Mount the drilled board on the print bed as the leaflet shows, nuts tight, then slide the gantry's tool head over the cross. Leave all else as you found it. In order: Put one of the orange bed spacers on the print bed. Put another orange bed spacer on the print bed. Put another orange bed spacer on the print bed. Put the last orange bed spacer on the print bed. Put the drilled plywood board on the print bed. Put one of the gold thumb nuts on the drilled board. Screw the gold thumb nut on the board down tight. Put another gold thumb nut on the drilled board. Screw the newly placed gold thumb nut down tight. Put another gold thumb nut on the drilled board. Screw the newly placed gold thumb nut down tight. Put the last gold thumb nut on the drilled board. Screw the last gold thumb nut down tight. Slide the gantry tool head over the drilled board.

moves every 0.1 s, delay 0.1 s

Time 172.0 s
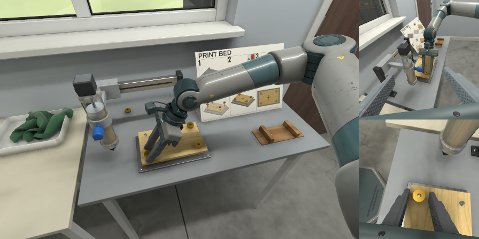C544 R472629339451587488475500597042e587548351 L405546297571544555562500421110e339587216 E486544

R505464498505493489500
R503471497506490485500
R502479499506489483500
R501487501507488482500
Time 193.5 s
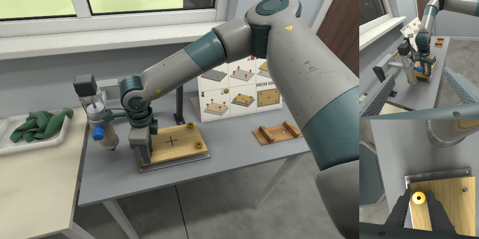C544 R472632339500600501502499600036e549531352 L405547297571544555562500421110e339587216 E486544

R502499499500496500500
R501499499500477500500
R501499499500455500500
R501499500500438500500e501506501
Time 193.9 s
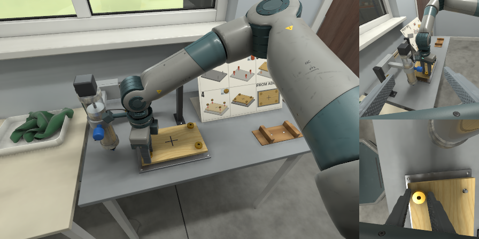C544 R472632339500600501495499600036e550531352 L406547297571544555562500421110e339587216 E486544

R501499500500431500500
R501499499500429500500
R501499499500429500500e500506501
R501500499500429500500
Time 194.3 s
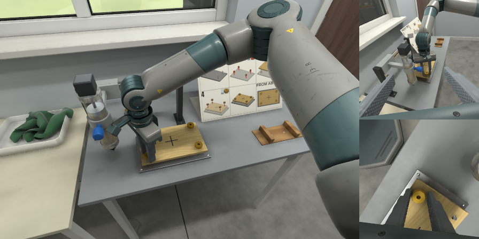C544 R472631339500600501428499569036e551533353 L406546297571544555562500421110e339587216 E486544

R501500500501429500500
R501500499501429500500
R501499499501429500500e500506501
R501499499500429499500
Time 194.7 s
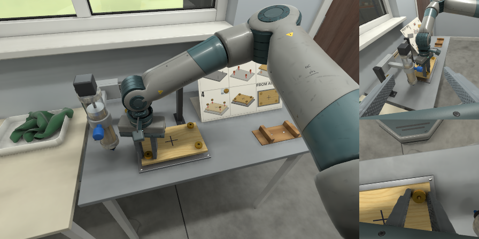C544 R472632339499600501400499493036e552535353 L406547297571544555562500421110e339587216 E486544

R501499499500429499500
R501499499500429499500e499505501
R501499500501433500500
R501499500501452500500
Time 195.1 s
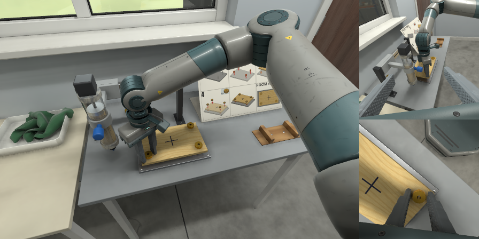C544 R472632339500600500438500421036e552537354 L406547297571544555562500421110e339587216 E486544

hold
hold
R501499499500498500464
hold
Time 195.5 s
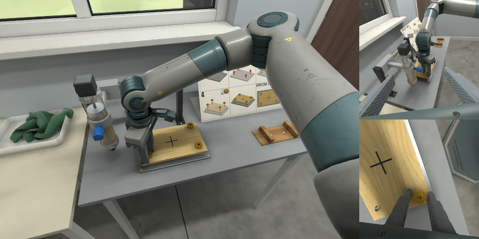C544 R472632339500600501475501403036e552538354 L406547297571544555562500421110e339587216 E486544

hold
hold
R501499500500504500500
R501499500500523500500
R501499500500546501500e498496499
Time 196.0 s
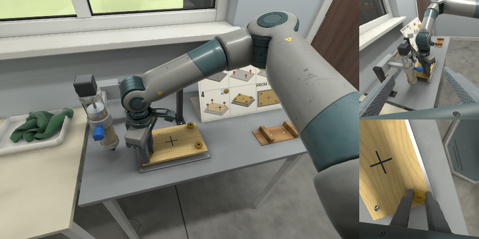C544 R472632339500600501475501403027e552538354 L406547297571544555562500421110e339587216 E486544

R501499500500563501500
R501499500500569501500
R501499499500571501500e497496499
R501499499500571501500
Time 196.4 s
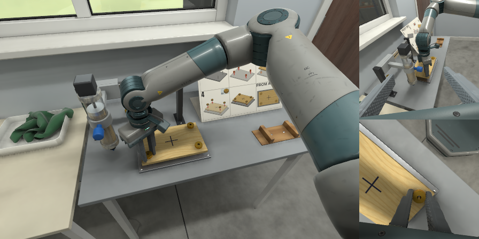C544 R472632339500600501424501435027e551536354 L406547297571544555562500421110e339587216 E486544

R501499499500571501500
R501499499500571501500e498495499
R501499499500571501500
R500499499500571501500
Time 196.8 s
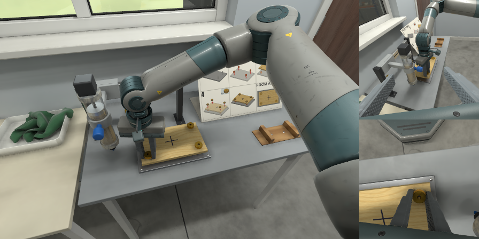C544 R472632339500600501400500502027e551534353 L406547297571544555562500421110e339587216 E486544

R500499499500571501500e498494499
R500499499500571501500
R500499500500571501500
R500499500500567501500e499495499
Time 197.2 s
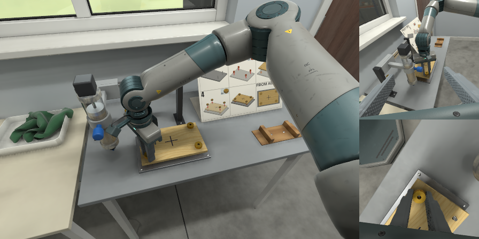C544 R472632339501600500443500582027e550532353 L405547297571544555562500421110e339587216 E486544

R500498500501548501500
hold
R500498500501509501500
hold
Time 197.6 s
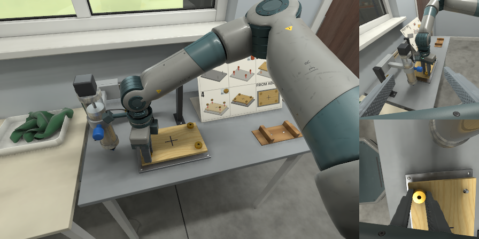C544 R472632339500600500500500600027e549531352 L405547297571544555562500421110e339587216 E486544

hold
hold
R500498500500499501510
R500498500500499501509
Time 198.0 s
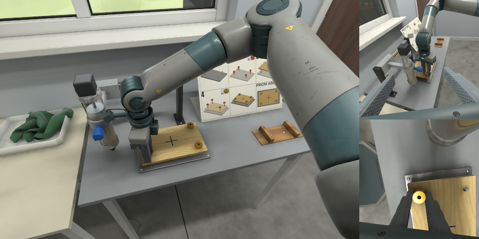C544 R472632339500600500503500600027e549531352 L405547297571544555562500421110e339587216 E486544

hold
hold
R501500499500487500500
R501500499501465500500
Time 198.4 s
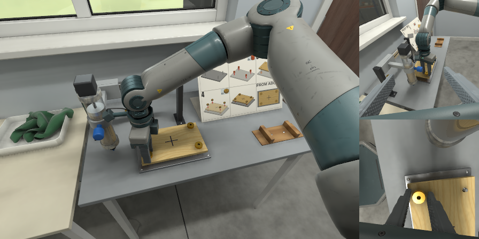C544 R472632339500600500502500600036e550531352 L406547297571544555562500421110e339587216 E486544

R501500500501445500500e500505501
R501499500501434500500
R501499499500430499500
R501499499500429499500
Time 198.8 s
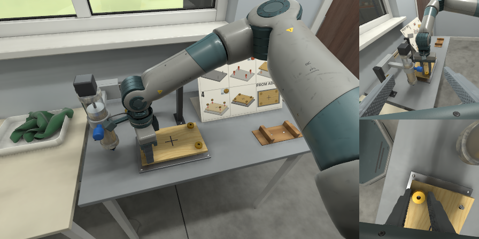C544 R472632339499600501453499588036e550532353 L406547297571544555562500421110e339587216 E486544

R501499499500429499500e499506501
R501499500500429500500
R501499499500429500500
R501499499500429500500e501506501
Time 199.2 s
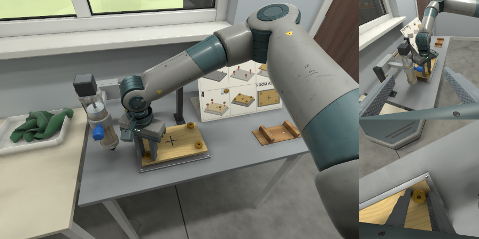C544 R472632339500600500403500524036e551534353 L406547297571544555562500421110e339587216 E486544

R501499499501429500500
R501499500501429500500
R501500499501429500500e501505501
R501500499500429499500
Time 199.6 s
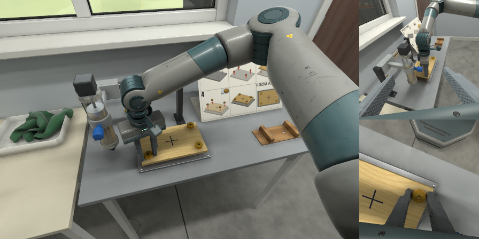C544 R472631339500600501417500444036e552536353 L406547297571544555562500421110e339587216 E486544

R501499499500442499500
R501499500500464500500
hold
hold
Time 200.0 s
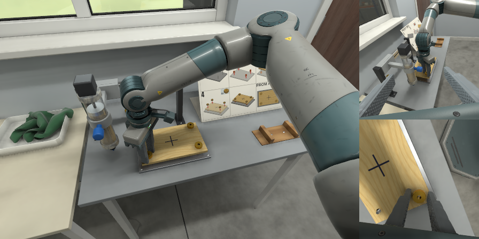C544 R472632339500600500472500404036e552537354 L406547297571544555562500421110e339587216 E486544

R501499499500499500464
hold
hold
hold
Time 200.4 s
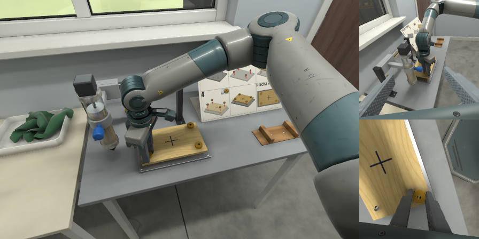C544 R472632339500600500476500403028e552538354 L406547297571544555562500421110e339587216 E486544

R501499500501513500500
R501499500500535500500e496496499
R501499500500555500500
R501499500500566500500
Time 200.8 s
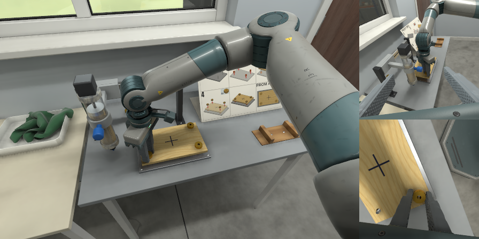C544 R472632339500600500463500407027e552537354 L406547297571544555562500421110e339587216 E486544

R501499500500570500500
R501499500500571500500e497495499
R501499500500571501500
R501499500500571501500
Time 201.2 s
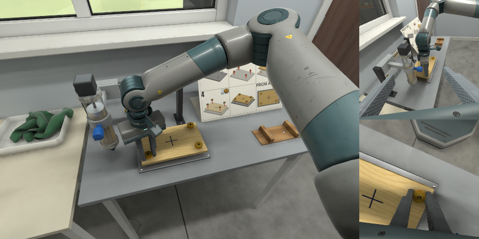C544 R472632339500600500412500452027e551536353 L405547297571544555562500421110e339587216 E486544

R501499499500571501500e497495499
R500499499500571501500
R500499499500571501500
R500499500500571501500e498495499
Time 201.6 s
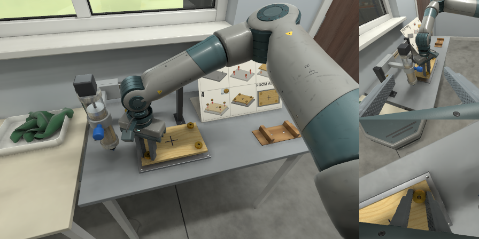C544 R472632339500600500409500542027e551534353 L406547297571544555562500421110e339587216 E486544

R500499500500571501500
R500499500500571501500
R500499500500559501500e496493498
R500498500501537501500
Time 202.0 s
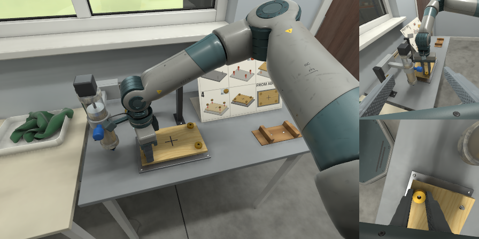C544 R472632339500600500470500595027e550532353 L405547297571544555562500421110e339587216 E486544

hold
hold
hold
hold
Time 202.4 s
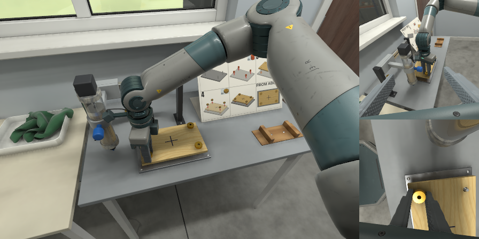C544 R472632339500600500502500600027e549530352 L405547297571544555562500421110e339587216 E486544

R500498500501499501510
R500498500500499501509
hold
R501500499500500500500
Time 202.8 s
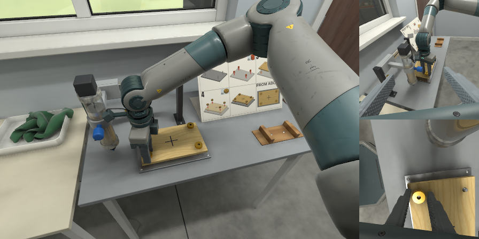C544 R472631339500600500502500600036e550530352 L405547297571544555562500421110e339587216 E486544

R501500499501496500500
R501500499501477500500
R501499499500454500500
R501499500500438500500
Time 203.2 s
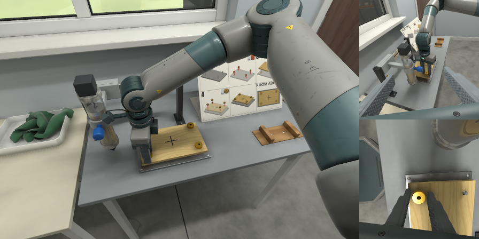C544 R472632339500600501488499599036e549530352 L406547297571544555562500421110e339587216 E486544

R502499500500431500500
R501499500501430500500e500506501
R501499499501429500500
R501499499501429499500
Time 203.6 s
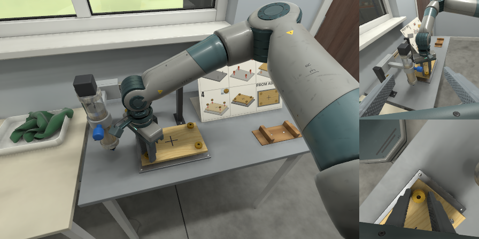C544 R472632339499600500428499569036e551533353 L406547297571544555562500421110e339587216 E486544

R501499499500429499500
R501500499500429499500e499506501
R501499500500429500500
R501499499500429500500
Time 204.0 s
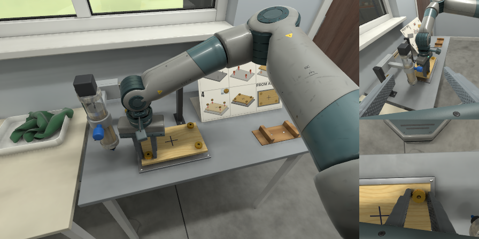C544 R472632339500600500401500483036e551535353 L406547297571544555562500421110e339587216 E486544

R501499499500429500500e501505501
R501500499501429500500
R501499500501433500500
R501499499501452500500
